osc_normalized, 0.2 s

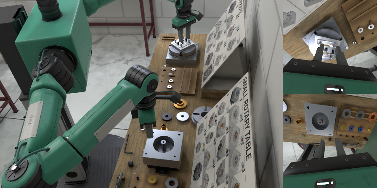R 377 -421 204, 0 0 -100, 3 -100 0, 30. L 586 217 129, 0 0 -100, -84 -54 0, 34. Base. Camera 410 -1024 906, -5 74 -67, 99 -4 -12

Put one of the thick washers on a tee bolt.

[0.000, 0.000, 0.000, 0.000, 0.000, 0.000, 0.45, -0.134, -0.191, -0.008, 0.001, -0.002, 0.286, 0.46, 0.000, 0.000, 0.000]
